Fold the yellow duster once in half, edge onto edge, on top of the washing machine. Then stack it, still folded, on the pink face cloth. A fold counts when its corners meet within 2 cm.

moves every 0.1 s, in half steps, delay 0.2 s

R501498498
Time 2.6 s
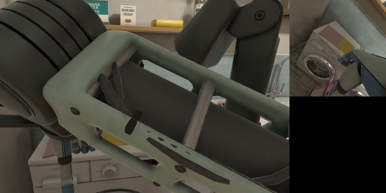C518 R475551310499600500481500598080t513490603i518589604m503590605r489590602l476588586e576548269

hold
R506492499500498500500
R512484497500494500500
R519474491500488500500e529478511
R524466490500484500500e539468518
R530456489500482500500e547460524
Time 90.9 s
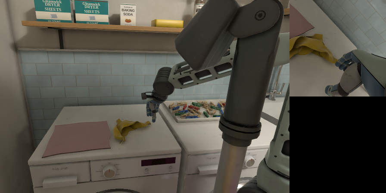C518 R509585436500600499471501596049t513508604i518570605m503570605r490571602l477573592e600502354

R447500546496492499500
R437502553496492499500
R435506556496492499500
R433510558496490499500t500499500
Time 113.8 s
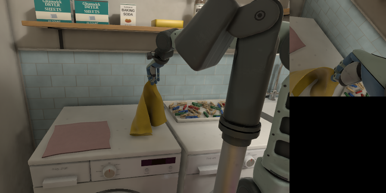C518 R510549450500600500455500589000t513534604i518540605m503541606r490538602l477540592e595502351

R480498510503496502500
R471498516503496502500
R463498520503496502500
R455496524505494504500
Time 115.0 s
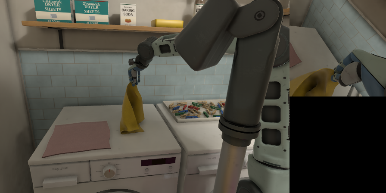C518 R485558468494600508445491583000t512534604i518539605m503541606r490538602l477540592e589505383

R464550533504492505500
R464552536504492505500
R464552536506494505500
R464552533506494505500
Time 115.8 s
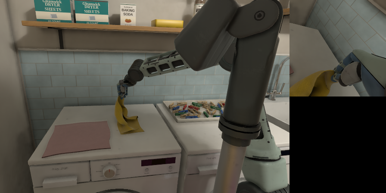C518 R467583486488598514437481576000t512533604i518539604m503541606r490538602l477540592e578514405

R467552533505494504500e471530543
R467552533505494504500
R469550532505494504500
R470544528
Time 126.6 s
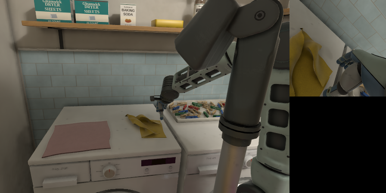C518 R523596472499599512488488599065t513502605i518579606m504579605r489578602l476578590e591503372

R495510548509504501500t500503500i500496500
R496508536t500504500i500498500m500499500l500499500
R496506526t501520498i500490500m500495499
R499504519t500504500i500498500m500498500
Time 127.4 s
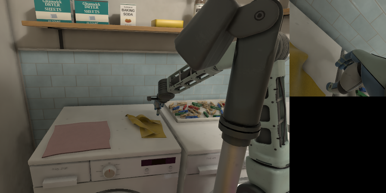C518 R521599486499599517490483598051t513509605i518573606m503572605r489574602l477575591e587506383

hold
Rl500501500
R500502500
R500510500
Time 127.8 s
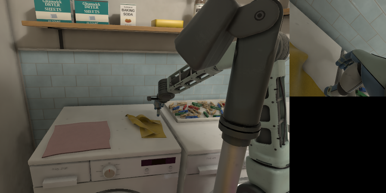C518 R521599486499599517490483598055t513505605i518574606m504573605r489574602l477574592e587505383

R502518501
R502522501
R502524501
R502522501
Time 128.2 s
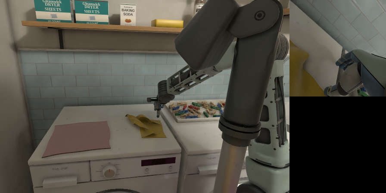C518 R521602487498599517490483598056t513505605i518574606m504573605r489574602l477575592e585506385

R502516501
R500510500
R499506502
R500504507
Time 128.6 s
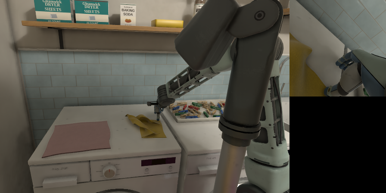C518 R522607487498599517490483598056t513505605i518574606m504573605r489574602l477575592e584507387

R499504512t500501500
R499504519
R496504526
R495504531t501504500
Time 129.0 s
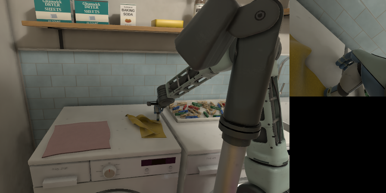C518 R521607489498599516490484598058t512502604i518574606m504573605r489574602l477575592e584507389

R493504537t501505500
R494504540t502505500
R494504543t502505500e493514537
R493502544e495514538
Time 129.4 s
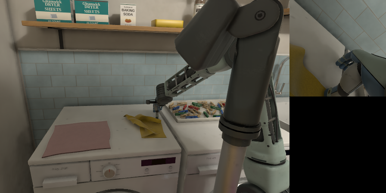C518 R520607496499599516490484598057t512503604i518574606m504573605r489574602l477575592e582509395

R494502543t502504500
R492502539
R494502535
R495502528t501501501
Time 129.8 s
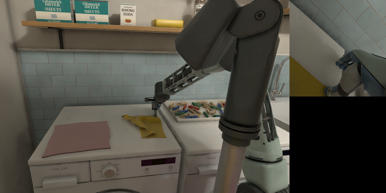C518 R518607505499599516490484598054t513506604i518574606m504573605r489574602l477575592e581512402

R496502522t500501501
R497502515t500501501
R499498509
R500488503500498500500
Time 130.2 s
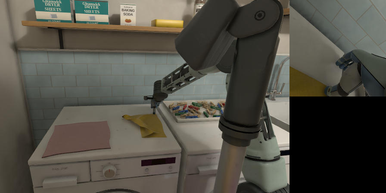C518 R517607511499599516490484598055t513505604i518574606m504573605r489574602l477575592e580514406

R502472497500494500500
R504456488497492500500t500499500
R506448475496492499500
R510444458496492499500
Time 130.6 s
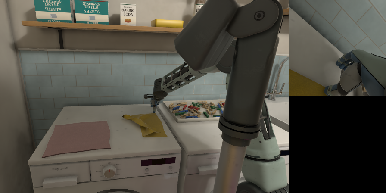C518 R517602511498599515486485598054t513507605i518574606m504573605r489574602l477575592e583513405

R513446441496490499500
R515452427494488498500t500499500
R516460416494488498500
R517470408494490498500
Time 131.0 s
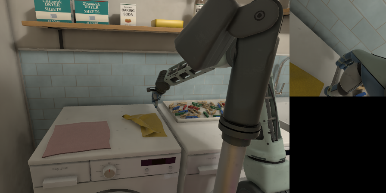C518 R519592501498599512480488597055t513506605i518574606m504573605r489574602l477575592e589508393

R517480408494490498500
R516484410494490498500
R513490411494490498500
R512494412494490498500
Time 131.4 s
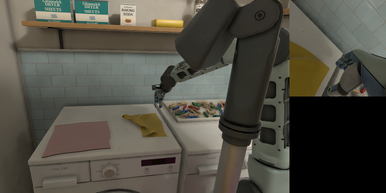C518 R523587482498600507472492596055t513505605i518574606m504573605r489574602l477575592e594503374

R512498422496492499500
R510500435497494500500
R506500447
R504500461
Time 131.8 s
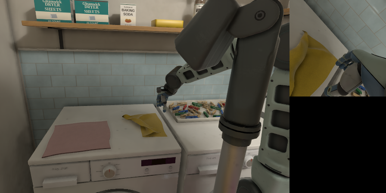C518 R526586464499600504466496594055t513505605i518574606m504573605r489574602l477575592e596502358

R503500475
hold
hold
hold
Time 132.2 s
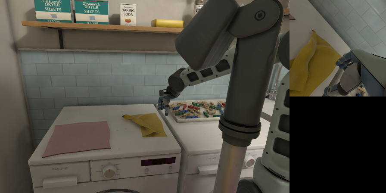C518 R527586457499600504465496594055t513505605i518574606m504573605r489574602l477575592e596502353

R497498498500482503500t500502500m500499500
R494500498501462506500t500509500i500496500m500497500r500498500l500499500
R492500497500454507500t500504500i500499500m500499500
R491502499501454508500t500499499i500501499m500499500r500499500
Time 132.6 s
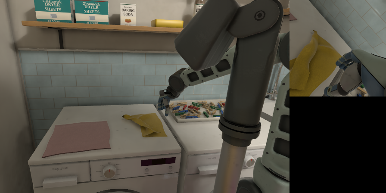C518 R526586457497600504456496590054t513506605i518574606m504573605r489574602l477575592e598502353

R488504499503452510500t500497499i500499499r500499500l500499500
R487506498501450508500i500499500
R486506495501446508500i500497500m500498500r500498500l500498500
R485508494502438511500t500501500
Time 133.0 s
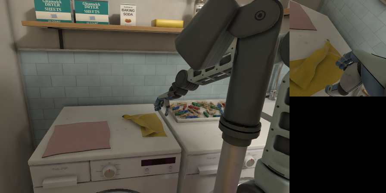C518 R524587457490599502428491569051t513508604i518572605m504572605r489572602l477574592e600502359

R484510495505432514500t500502500i500499500m499500500r500498500l500498500
R485514497505428514500t500509500i500497500m500499500r500498500
R486516495503428512500t500502500i500499500r500498500l500498500
R487518493502428514500t500511499i500493500m500496500r500498500
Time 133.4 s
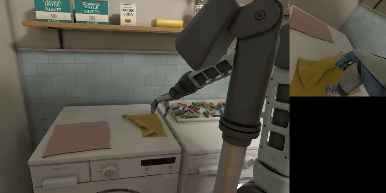C518 R520590456482598498406483529048t513509604i517570605m503570605r489570602l477571592e595503370

R490518493501432513500t500499500i500498500m500497500r500498500l500498500
R492518494502434511500
R492516494503436510500t500496501i500501500m500498500r500498500
R494512495501442508500m500499500
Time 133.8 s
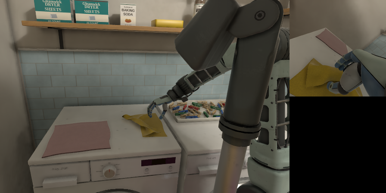C518 R517594454476596488408474471039t513514604i517566605m503567605r489568602l477569592e587506386

R496510495500452507500m500499500l500499500
R498508496501468506500
R498504496500482503500i500499500
hold
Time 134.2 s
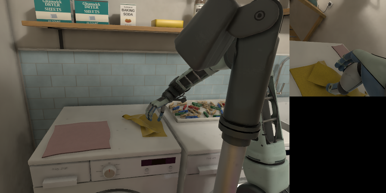C518 R516597453476595481424469442041t513513605i517566605m503566605r489566602l477568592e582510397

hold
R501496496500516500500i500501500
R501492491500534500500m500501500l500501500
R504488488502544501500
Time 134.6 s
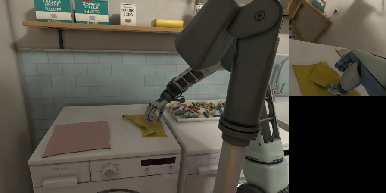C518 R516597453476595480427469440040t513513605i517565605m503566605r489566602l477568592e582510397

R503488485502548501500t500499500r500501500
R501486481502550501500
R499486477502556501500i500501500m500501500r500502500l500501500
R499490474500560503500t500499500
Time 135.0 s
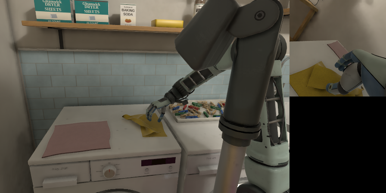C518 R516596451470595489411469467041t513512605i517566605m503567605r489567602l477569592e589505383

R498496472500562503500t500498500i500502500m500501500l500501500
R498504472502564501500i500501500m500501500l500501500
R496512475502564501500i500501500m500501500r500501500l500501500
R496516482502558501500i500501500m500501500l500501500
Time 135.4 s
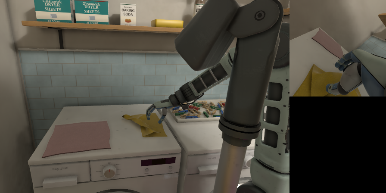C518 R515594446467594504406467511044t513511605i518568605m503568605r489568602l477570592e598502365

R497518488502552501500
R497516490500544500500t500499500i500501500m500501500r500501500l500501500
R499510492500532500500
R498508496502524501500e488500482
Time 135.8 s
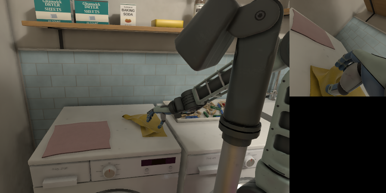C518 R515598444471594518419466548046t513510605i518569605m503569605r489569602l477571592e601502356

R498506496502522501500e481500482
R500506497500522500500e480502480
R498506496500522500500
R498504499502518501500
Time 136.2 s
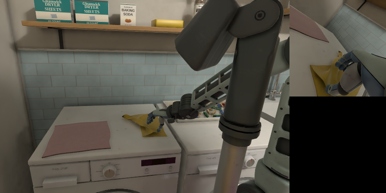C518 R515600443475594523430466563047t513509605i518569605m503569605r489570602l477572592e598502352

R500504497500514500500
R500506497500510500500
R498506499500510500500
R498508499500510500500
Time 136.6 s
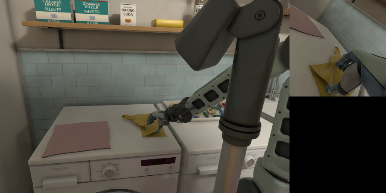C518 R514602443478594526439466571047t513509605i518569605m503569605r489570602l477572592e591503347

R500508500
R500510500500502500500e474504491
R498508499
R498506499
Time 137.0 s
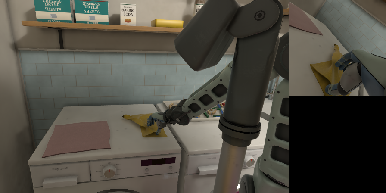C518 R514604443479594527443466574047t513509605i518569605m503569605r489570602l477572592e584504343

hold
hold
Rt500501500i500499500m500499500r500499500
R499498502t500505500i500495500m500495500r500495500l500495500e491502496
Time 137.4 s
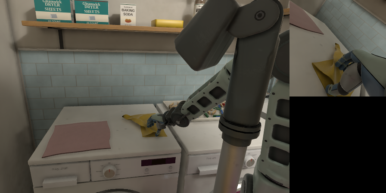C518 R514605443479594527443466574047t512510605i518569605m503569605r489570602l477572592e583505343

R498500503e486502495
R498500503i500495500m500495500r500495500e488502499
R498498503t500504500i500495500m500495500r500495500l500496500e491502499
Rt500504500m500495500r500495500l500495500
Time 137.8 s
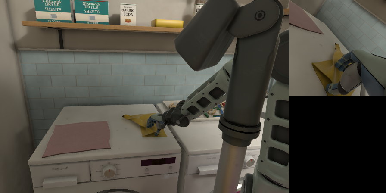C518 R514606443479594527443466575038t512514605i518565605m503565605r489565602l477567592e581505342

R498500499t500504500i500496500m500495500r500494500
Rt500505500i500496500m500495500r500494500l500495500
R501500498t500505500i500496500m500495500r500494500l500495500e489504492
R501502498t500505500i500496500m500495500r500494500l500495500e485504489
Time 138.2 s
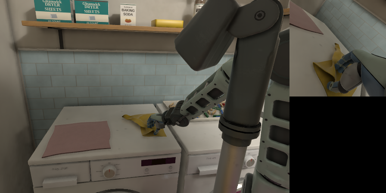C518 R513606444479594527443466574029t513518605i517560605m503559605r489559602l477562592e579505342

Rt500505500i500496500m500495500r500494500l500495500e489504492
R501500498t500505500i500496500m500495500r500494500l500495500
R502500497t500505500i500495500m500495500r500494500l500495500
Rt500506500i500495500m500495500r500494500l500495500e489504492
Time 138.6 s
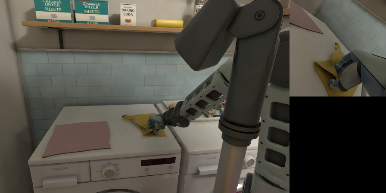C518 R513606444479594527443466574018t513523605i517555605m503553605r489552603l477556592e577506341

R501500498t500506500i500495500m500495500r500494500l500495500
Rt500506500i500495500m500495500r500494500l500494500
R501500498t500506500i500495500m500495500r500494499l500494500e489504492
R500502497t500506500i500494500m500495500r500494499l500494500e484506488
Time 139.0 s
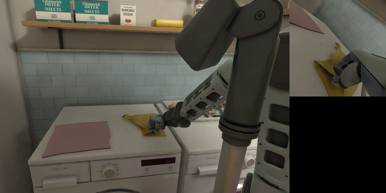C518 R514607444479594527443466574006t513530605i518550605m503547605r489544603l477550592e575506339

Rt500507500i500493500m500495500l500494500e489504492
Rt500509499i500492499m500495500l501495500
R501500498t502523491i499487495m501494497
R500492497497496498500t505541479i498476489m501487493
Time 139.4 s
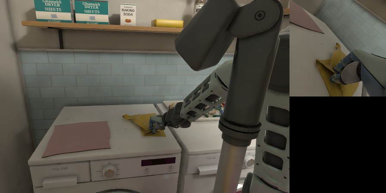C518 R514607443479594527443466574000t513532606i518548607m503542606r489539602l476542592e573507338

R498486499494492495500t508551464i497469483m502483490
R498482499495490494500t508549465e554484534
R497482498495488494500t507548465i497470483e553488533
R495480496495486496500e555488537
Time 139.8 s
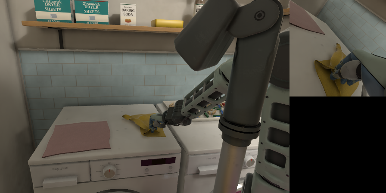C518 R513605443480595523439469573000t515537605i517546606m504541606r489538602l477540592e582505343

R496482499495486496500t506546466e552490540
R494482498495484496500e541494535
R492484497496484495500e530496527
R490482497496484495500
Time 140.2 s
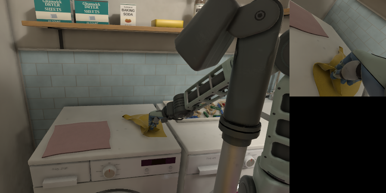C518 R512601443481597518431474568000t515538605i518546607m503541607r489539602l477540592e593503351

R494484498496484495500
R498490499496490495500
hold
hold
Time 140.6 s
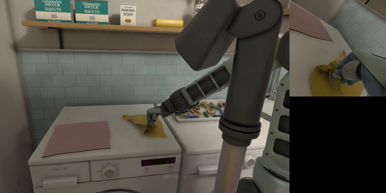C518 R511598443483598513423479560000t515538605i518546607m503541607r489539602l477540592e594502353

hold
hold
R493484493498474499500
R483470485498448496500
R478468482497440493500
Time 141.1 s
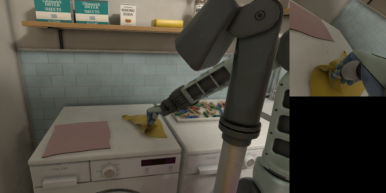C518 R510598442484598512421480557000t515538605i518546607m503541607r489539602l477540592e595502353

R474472481497440493500r501499500
R468476482498440496500
R467482481499440494500
R462490480499440494500
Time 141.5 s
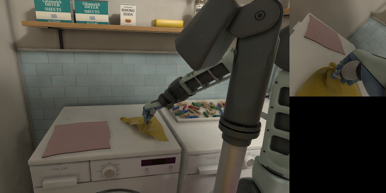C518 R505591438485599503403484517000t515538605i518546607m503541607r489540603l477540592e594502362

R460496481499440494500
R458506482500440493500
R458514482502440494500
R460520484502442494500
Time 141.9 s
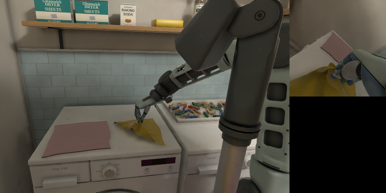C518 R497590434489599497405489472000t515538605i518546607m503541607r489540603l477540592e592504380

R459522485504440495500
R461526489504440495500
R465530490504440495500
R470530491505440496500
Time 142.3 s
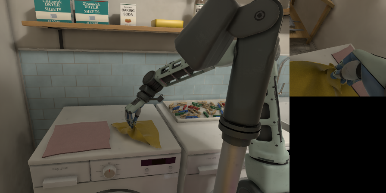C518 R488595431495600496426494433000t515538605i518546607m503541607r489540603l477540592e585511400

R473528493504442498500
R477526494504440498500
R485522494507444497500
R489518495507466497500
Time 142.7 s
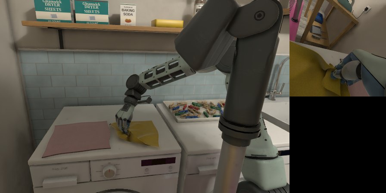C518 R482602430499600498463498407000t515538605i518546606m503542607r489540603l477540592e575519415

R492512494506490499500
R497506498
R501502498503500500500
R501500498
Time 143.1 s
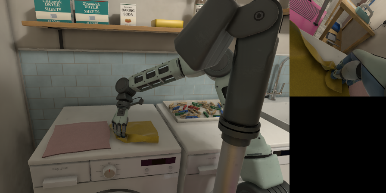C518 R479606429500600503483503401000t515538605i518546606m503542607r489540603l477540592e571522417

hold
hold
hold
R500492497500498500500
R501484496
